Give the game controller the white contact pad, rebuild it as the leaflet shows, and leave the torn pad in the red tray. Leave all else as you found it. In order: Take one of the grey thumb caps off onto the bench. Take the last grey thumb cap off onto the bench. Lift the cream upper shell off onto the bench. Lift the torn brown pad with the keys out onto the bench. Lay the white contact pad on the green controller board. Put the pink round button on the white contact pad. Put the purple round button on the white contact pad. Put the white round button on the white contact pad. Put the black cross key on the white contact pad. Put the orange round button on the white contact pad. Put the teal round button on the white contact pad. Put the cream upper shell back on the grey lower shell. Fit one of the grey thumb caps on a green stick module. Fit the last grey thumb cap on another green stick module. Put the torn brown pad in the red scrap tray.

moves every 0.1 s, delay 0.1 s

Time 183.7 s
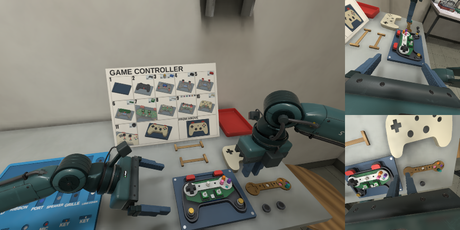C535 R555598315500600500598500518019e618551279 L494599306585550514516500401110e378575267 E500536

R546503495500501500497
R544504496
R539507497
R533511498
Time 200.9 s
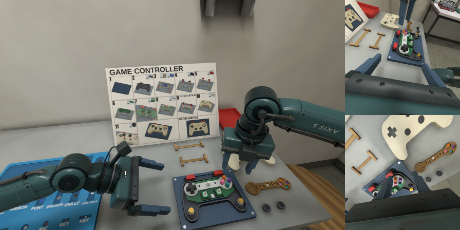C535 R544598320500600500596500472054e612551287 L494599306585550514516500401110e378575267 E500536

R510501515500517500500
R510501515500517500505
R510501514500517500500
R510500513501517500505
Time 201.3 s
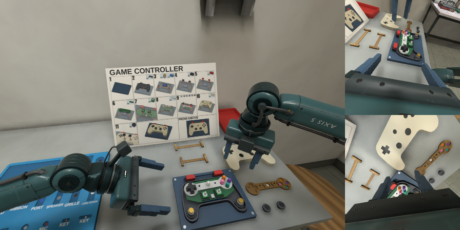C535 R549598326500600500585500448064e612551286 L494599306585550514516500401110e378575267 E500536

R510500514501517500500
R510501515500518500505
R509502515500517500500
R509501515500517500506
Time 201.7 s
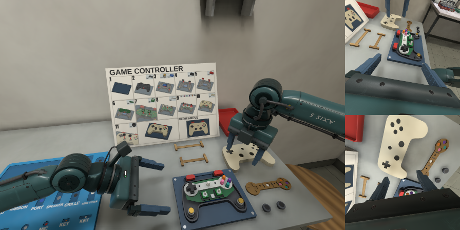C535 R553599333500600500568500427074e612552286 L494599306585550514516500401110e378575267 E500536

R509501515500517500500
R510502515500517499505
R510501515500517499500
R510500515500517500503
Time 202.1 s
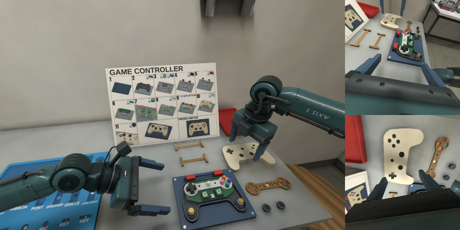C535 R557599339501600499546499411085e611552287 L494599306585550514516500401110e378575267 E500536

R510502514501516500500
R509507512501515500500
R506513509500513500500
R504516506500510500500
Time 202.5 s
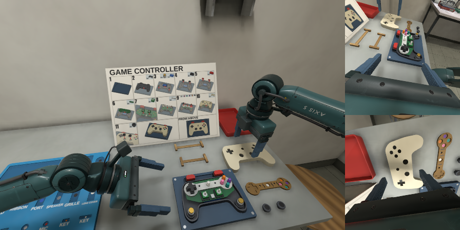C535 R562601345500600500524500403088e610552288 L494599306585550514516500401110e378575267 E500536

R502516503
R501514501
R500513500500500500500
R500513500
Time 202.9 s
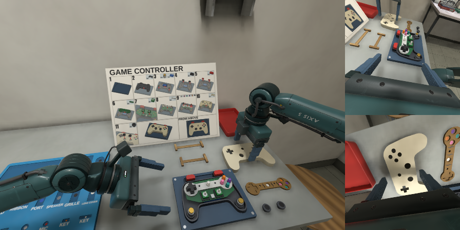C535 R562609346500600499517499401088e610556288 L494599306585550514516500401110e378575267 E500536

R500511500
R500508499
hold
R500501500
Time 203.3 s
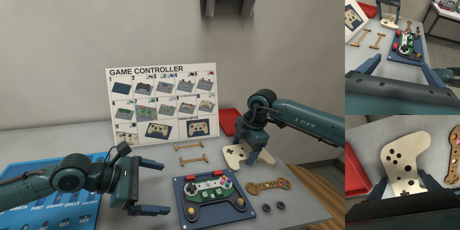C535 R562612346500600499517499402088e610557288 L494599306585550514516500401110e378575267 E500536

hold
hold
R500500500500500500493
R500500499
hold
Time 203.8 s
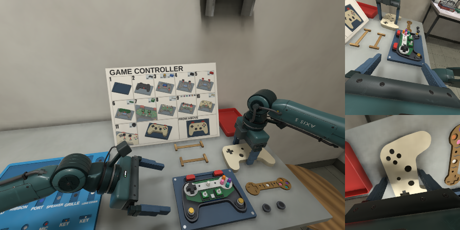C535 R562612346500600499517499401081e610557288 L494599306585550514516500401110e378575267 E500536

hold
R500500499500500500493
hold
hold
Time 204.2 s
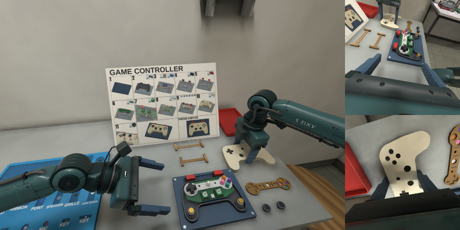C535 R562612346500600499517499402074e610557287 L494599306585550514516500401110e378575267 E500536

hold
R500500500500500500460
R500500500500500500460
R500500500500500500490
R500500500500500500490
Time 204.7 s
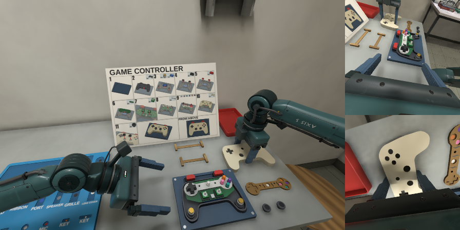C535 R562612346500600500517499402069e610557287 L494599306585550514516500401110e378575267 E500536

R500500500500500500490
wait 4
R500495500
R500489500
R498482498
R494476494
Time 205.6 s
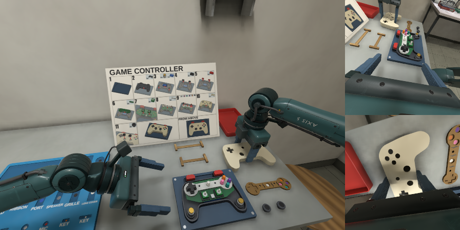C535 R562610346500600500517499402069e610556287 L494599306585550514516500401110e378575267 E500536

R488474490
R483476485
R477481479
R472486473
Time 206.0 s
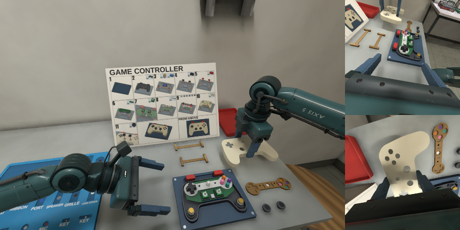C535 R558600341500600500517500401069e610553288 L494599306585550514516500401110e378575267 E500536

R470492471e497496504
R470497470
R469500469
R467502468
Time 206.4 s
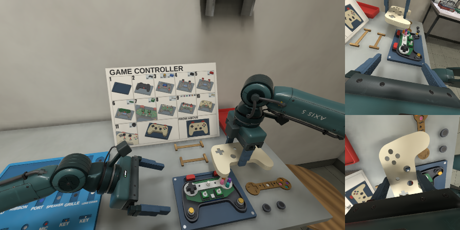C535 R545595329501600500517500401069e608551290 L494599306585550514516500401110e378575267 E500536

R467502469
R468501470
R473502473
R478504478
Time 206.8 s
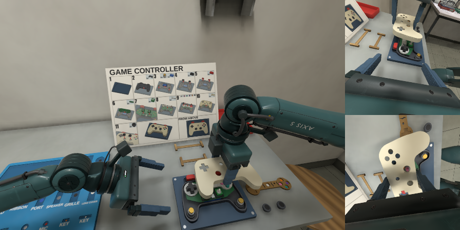C535 R531596315501600500517500401069e602553295 L494598306585550514516500401110e378575267 E500536

R485506486
R491508492
R496509497
R499509500
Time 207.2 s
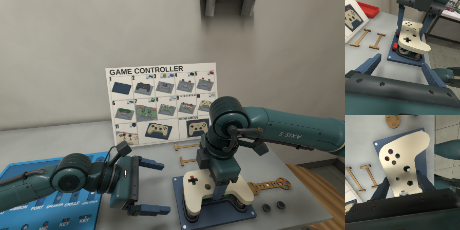C535 R523599308501600499517499401069e597555298 L494598306585550514516500401110e378575267 E500536

R501509501
R501508501
R500506501
R499505501
